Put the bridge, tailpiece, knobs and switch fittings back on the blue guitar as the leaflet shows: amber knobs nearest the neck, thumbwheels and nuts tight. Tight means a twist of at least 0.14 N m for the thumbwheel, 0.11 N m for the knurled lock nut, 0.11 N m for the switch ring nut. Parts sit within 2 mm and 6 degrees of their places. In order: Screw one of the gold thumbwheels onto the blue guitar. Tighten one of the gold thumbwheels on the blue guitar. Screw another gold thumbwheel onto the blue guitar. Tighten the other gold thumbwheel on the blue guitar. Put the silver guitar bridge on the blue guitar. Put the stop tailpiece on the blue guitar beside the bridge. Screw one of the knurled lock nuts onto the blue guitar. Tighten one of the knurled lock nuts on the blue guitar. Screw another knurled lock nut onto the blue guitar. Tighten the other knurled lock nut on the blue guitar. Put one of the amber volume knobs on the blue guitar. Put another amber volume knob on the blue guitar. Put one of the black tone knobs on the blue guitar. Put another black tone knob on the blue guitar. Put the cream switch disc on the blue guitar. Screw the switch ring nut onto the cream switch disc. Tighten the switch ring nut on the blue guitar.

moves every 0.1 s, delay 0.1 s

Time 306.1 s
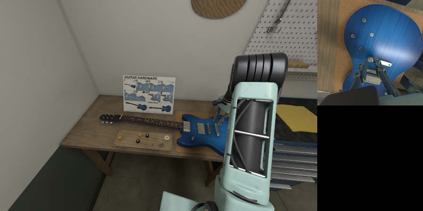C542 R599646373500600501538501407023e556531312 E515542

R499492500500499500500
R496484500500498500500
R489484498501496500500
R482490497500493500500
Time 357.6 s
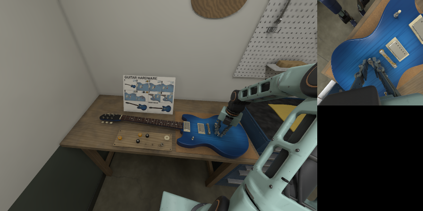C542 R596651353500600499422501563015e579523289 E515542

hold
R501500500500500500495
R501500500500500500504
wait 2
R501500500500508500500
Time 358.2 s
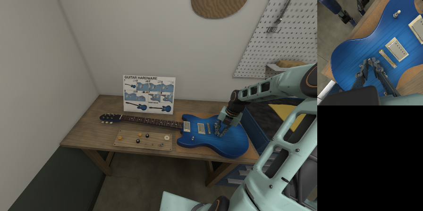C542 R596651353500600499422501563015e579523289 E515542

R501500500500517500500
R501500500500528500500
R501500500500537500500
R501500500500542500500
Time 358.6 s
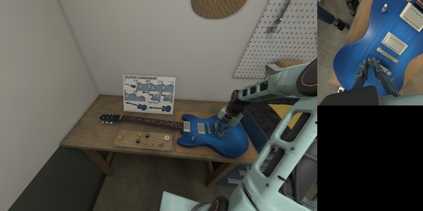C542 R596651353499600499452501588015e576522290 E515542

R501500500500542499500
R501500500500541499500
R501500501500542500500
R501500501500542500500
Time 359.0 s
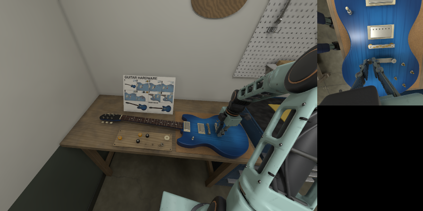C542 R596651353499600500513500599015e571521293 E515542

R501500501499542500500
R501500501499541499500
R501500501500541499500e485499508
R501500501500542499500
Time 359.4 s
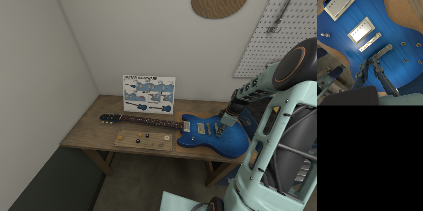C542 R596651353499600500569501573015e566521296 E515542

R502500501500542500500
R502501501500542500500
R501501501500542499500
R501501501500541499500
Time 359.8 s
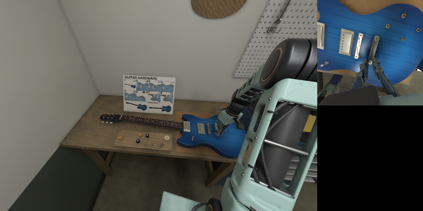C542 R596651353499600500598501518015e562521299 E515542

R501501501500541499500
R501501500500541500500
R501501500500541500500
R501500500500541499500
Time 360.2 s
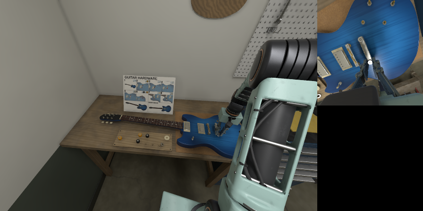C542 R596651353499600501590501457015e557522301 E515542

R501500500500542499500
R501500500500541500500
R501500499500542500500
R500500499500542500500e485504508
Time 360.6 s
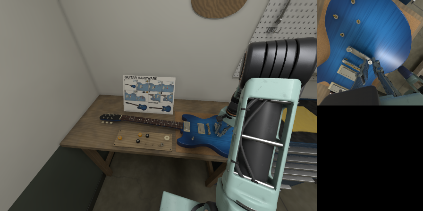C542 R596651353500600501547501412015e552523303 E515542

R500500498499539500500
R499500499499530500500
R500500500500498500500
hold
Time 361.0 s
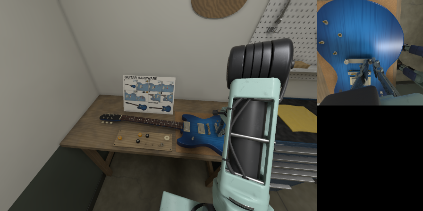C542 R596651353500600501516501401014e549524305 E515542

hold
R500500500500500500500
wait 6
R500500500500500500490
hold
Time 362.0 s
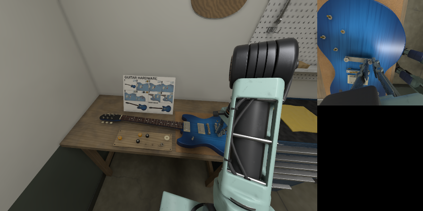C542 R596651353500600501521501402014e549524305 E515542

hold
R500500500500501500500
R500500500500502500500
R500500500500503500500
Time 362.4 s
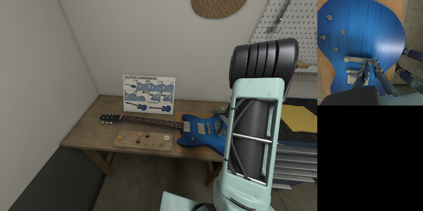C542 R596651353500600501519501402014e549524305 E515542

R500500501500504500500
R500500501500504500500
hold
hold
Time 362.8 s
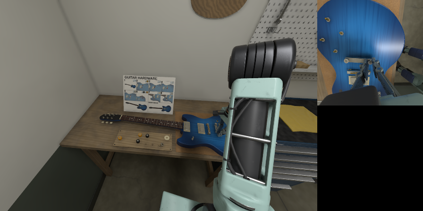C542 R596651353500600501515501401014e549524306 E515542

R500500500500501500500
R500500500500502500500
hold
hold
R500500500500502500500
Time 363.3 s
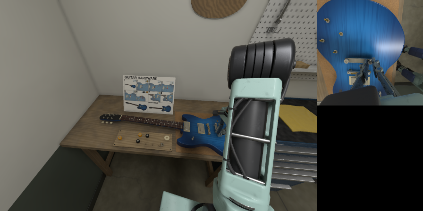C542 R596651353500600501514501401014e549524306 E515542

hold
hold
R500500500500501500500
R500500500500502500500
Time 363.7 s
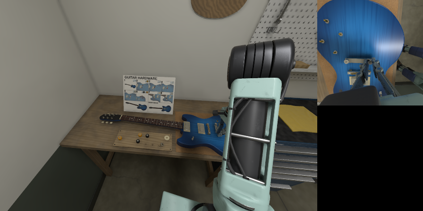C542 R596651353500600501512501401014e549524306 E515542

hold
R500500500500503500500
hold
R500500500500502500500
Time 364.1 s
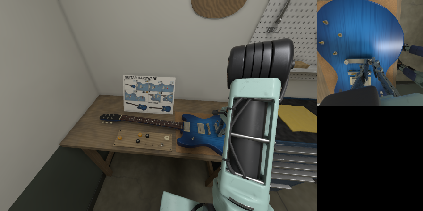C542 R596651353500600501509501400014e548524306 E515542

hold
hold
R500500500500501500500
R500500500500502500500
hold
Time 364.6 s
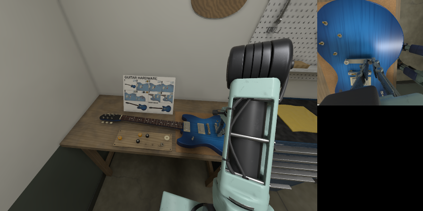C542 R596651353500600501508501400014e548524306 E515542

R500500500500502500500
hold
R500500500500502500500
hold
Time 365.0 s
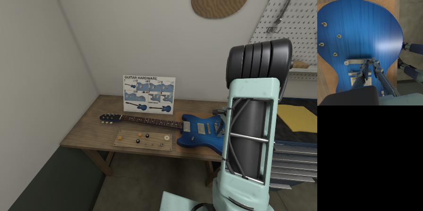C542 R596651353500600501506501400014e548524306 E515542

hold
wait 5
R500500500500501500500
R500499500500502500500
R499499500500504500500
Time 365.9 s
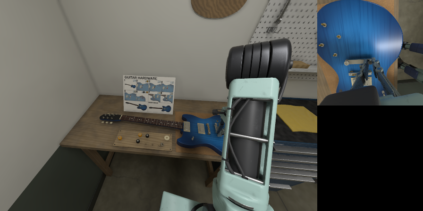C542 R596651353500600501504501400014e548524306 E515542

R499500500500504500500
R499500501500504500500
hold
R499499501501502500500
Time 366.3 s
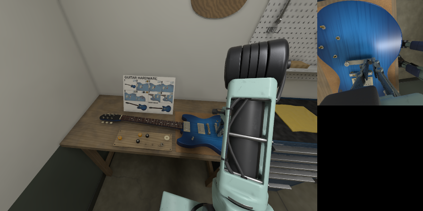C542 R596651353501600501499501400014e547525306 E515542

R499499501501502500500
R499499501500502501500
R499499501500502501500
hold
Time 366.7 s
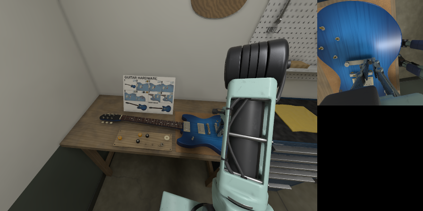C542 R596651353500600501497501400014e547525306 E515542

R499499501500502500500
hold
R499499501501503500500
R499499500501503500500
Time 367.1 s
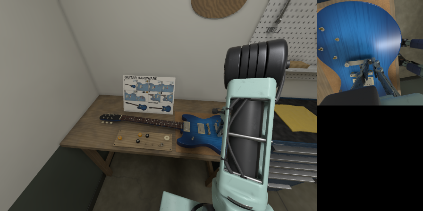C542 R596651353500600501495501400014e547525306 E515542

R500499500500503500500
R500499500500503500500
hold
R500499500500502500500
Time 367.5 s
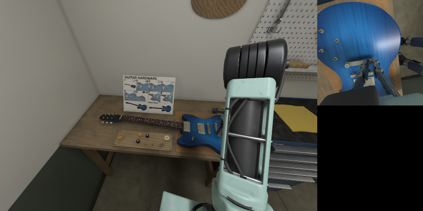C542 R596651353500600501492501400014e547525306 E515542

hold
hold
hold
hold
hold
hold
R500498500
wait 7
R500499500500501500500
R500499500500502500500
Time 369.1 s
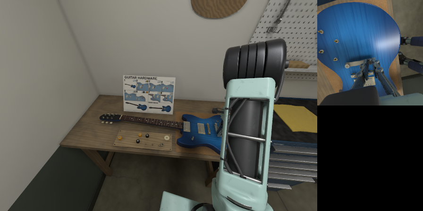C542 R596651353500600501491501400014e547525307 E515542

hold
R501499501500502500500
hold
R500499501501502500500
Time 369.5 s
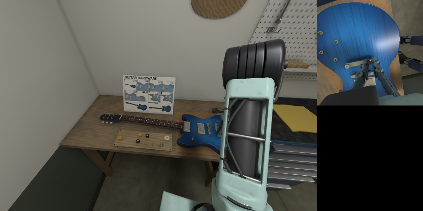C542 R596651353500600501489501401014e547525307 E515542

hold
hold
R500499501500501500500
R500499501500502500500
hold
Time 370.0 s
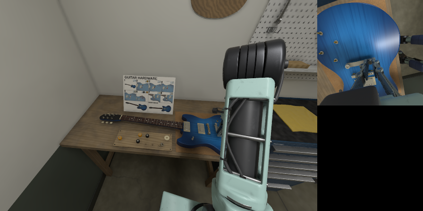C542 R596651353500600501488501401014e547525307 E515542

R500499500500502500500
hold
hold
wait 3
R500499500500501500500
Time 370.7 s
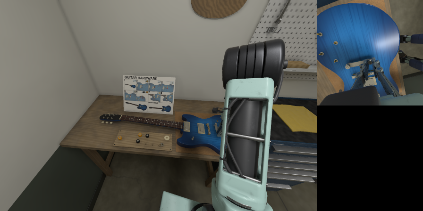C542 R596651353500600501486501401014e547525307 E515542

hold
R500499500500501500514
R500499500500501500510
hold
R500500500
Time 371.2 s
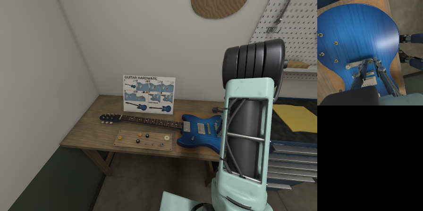C542 R596651353500600501485501401024e546525307 E515542

R500499500
R500496500
R500491499
R500487499
R500488499
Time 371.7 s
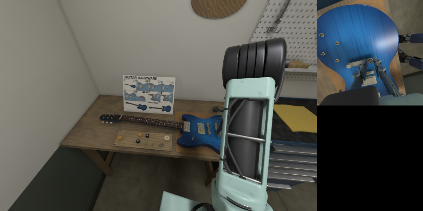C542 R596648353500600501485501401024e546523305 E515542

hold
R500499500
hold
hold
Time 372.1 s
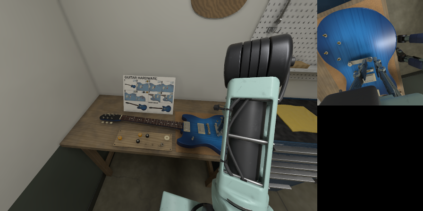C542 R596645353500600501485501401024e546522304 E515542

hold
hold
R500501500
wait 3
R497491501500499500500
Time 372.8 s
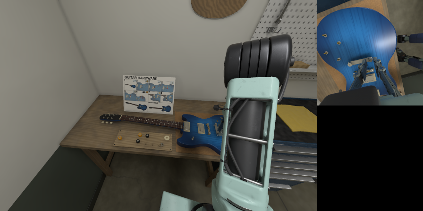C542 R596646353500600501485501401024e546523304 E515542

R493483502500498500500
R485485502500495500500
R478492501500492500500
R474496501500491500500
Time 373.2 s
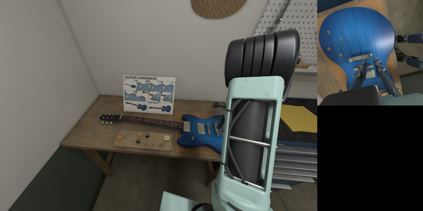C542 R592641354500600501490501400024e542519300 E515542

R472497501500490500500
R471498501500490500500
R469499501500490500503
R468499502500489500500
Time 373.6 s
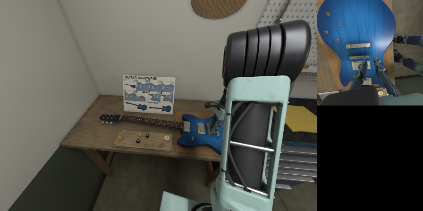C542 R579639354500600501506501400024e538516296 E515542

R467499502500488500500
R465500502500488500500
R464500501500488500500
R462499501499487500500
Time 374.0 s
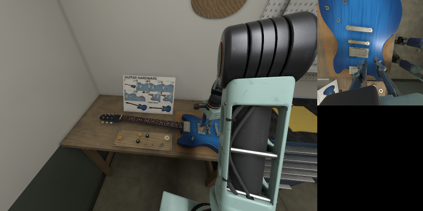C542 R564639355501600502523502403027e533514292 E515542

R459498502500486501500
R456500503500485501503
R455501503500485500500
R454501504500485500500e484501497
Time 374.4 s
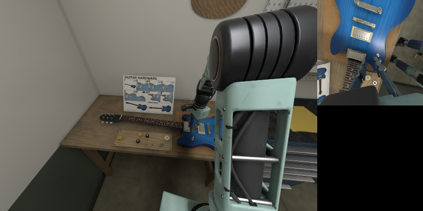C542 R546639356500600502544501410029e528513290 E515542

R454500503500485500500
R456499502500485500500
R456499502500484501500
R456500502500484501500
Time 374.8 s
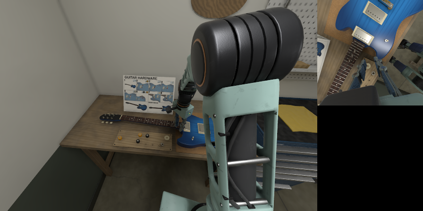C542 R526639357500600502563501422030e522514288 E515542

R454502503500484500503
R454502504500485500500
R456501503500485500500
R458500502500485501500
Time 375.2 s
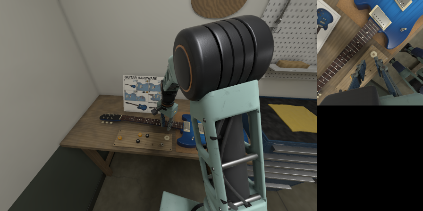C542 R507639359500600501580501439033e516516289 E515542

R459500502500486501500
R460502501500487500500
R462503501500487500500
R463503501500487501500
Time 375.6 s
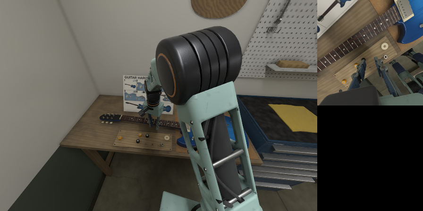C542 R489640359500600501591500458033e510519291 E515542

R467503501500488501500
R469506501500489500500
R470509502501490500500
R475515502501490501500
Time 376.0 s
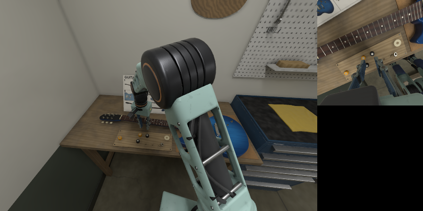C542 R474642360500600501597500475033e504523294 E515542

R481520502500491501500
R490525501
R497526501e490512508
R500525500
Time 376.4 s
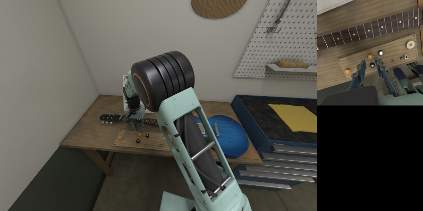C542 R468651361500600501599500484033e500529298 E515542

R501523501
R501515501
hold
hold
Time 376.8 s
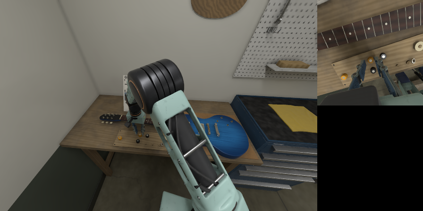C542 R468659361499600501599501484033e498532301 E515542

hold
hold
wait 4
R500502499
R501504498
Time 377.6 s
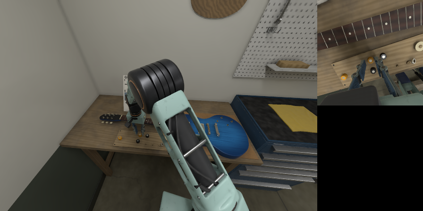C542 R468659361499600501599501484033e498532301 E515542

R501507498
R500508500
R500507500
R500506500
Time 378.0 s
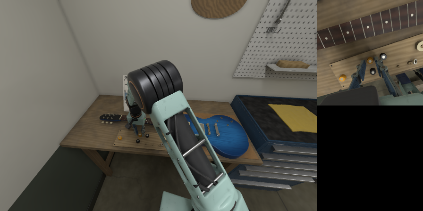C542 R468662360499600501599501484033e497533302 E515542

R500504499
R499503500
hold
hold
